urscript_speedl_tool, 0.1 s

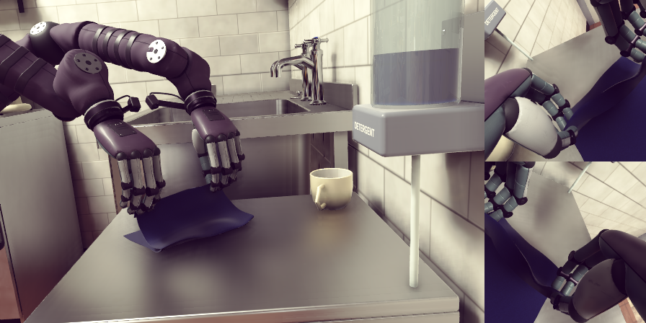R -185 207 672, 0 100 0, 79 0 -61, 0, tips 15 31 140, 22 47 141, 4 45 141, -13 43 136, -27 45 121. L -74 206 774, 0 100 0, -48 0 88, 1, tips 16 -37 138, 21 -58 140, 4 -50 141, -13 -50 136, -27 -52 121. Camera 281, -2 21 98, 100 7 0

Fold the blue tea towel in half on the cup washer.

speedl(in_tool([0.009, -0.035, 0.037, 0.00, 0.00, 0.00]), a=5) # right
rq_move(255) # right
set_thumb([0.000, 0.000, 0.000]) # right
set_index([0.000, 0.000, 0.000]) # right
set_middle([0.000, 0.000, 0.000]) # right
set_ring([0.000, 0.000, 0.000]) # right
set_little([0.000, 0.000, 0.000]) # right
speedl(in_tool([0.003, 0.037, 0.035, 0.00, 0.00, 0.00]), a=5) # left
rq_move(255) # left
set_thumb([0.000, 0.000, 0.000]) # left
set_index([0.000, 0.000, 0.000]) # left
set_middle([0.000, 0.000, 0.000]) # left
set_ring([0.000, 0.000, 0.000]) # left
set_little([0.000, 0.000, 0.000]) # left
